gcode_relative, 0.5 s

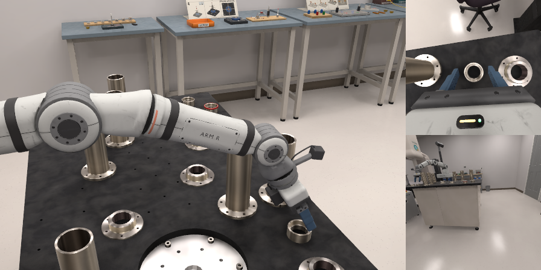R 13 -858 855, -2 -46 -89, -100 5 0, 69. Base. Camera -569 -438 1420, 84 -26 -46, -30 -95 -1

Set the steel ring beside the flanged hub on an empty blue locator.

G91 G1 X1.0 Y1.9 Z-35.3
